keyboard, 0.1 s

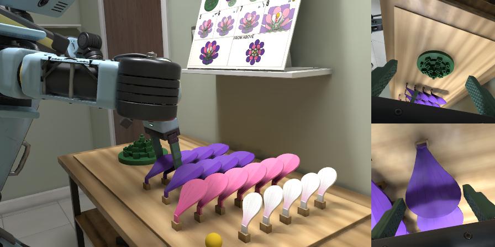R -58 274 846, 16 98 9, -53 0 85, 92. L -316 125 1241, 25 90 -36, 80 2 60, 110. Base. Camera 351, -1 21 98, 100 4 0

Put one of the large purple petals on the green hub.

R> x40
